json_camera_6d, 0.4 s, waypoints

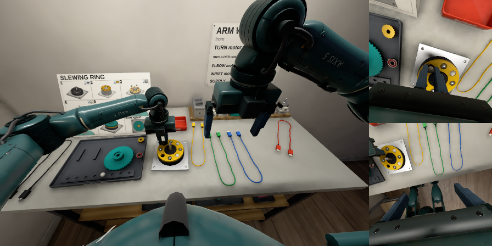R 116 21 312, 0 75 66, 100 -4 4, 110. L -90 78 540, 0 75 66, 100 -6 7, 15. Base. Camera 478, 0 -75 -66
{"right": {"position": [0.116, 0.021, 0.312], "rotation": [-0.055, -0.661, 0.749, 0.998, -0.037, 0.042], "gripper": 0.110}, "left": {"position": [-0.090, 0.078, 0.540], "rotation": [-0.091, -0.659, 0.746, 0.996, -0.061, 0.067], "gripper": 0.015}, "base": [0.000, 0.000, 0.000]}

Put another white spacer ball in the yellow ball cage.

{"right": {"position": [0.116, 0.021, 0.312], "rotation": [-0.055, -0.661, 0.749, 0.998, -0.037, 0.042], "gripper": 0.110}, "left": {"position": [-0.090, 0.084, 0.543], "rotation": [-0.090, -0.660, 0.746, 0.996, -0.060, 0.068], "gripper": 0.009}, "base": [0.000, 0.000, 0.000]}
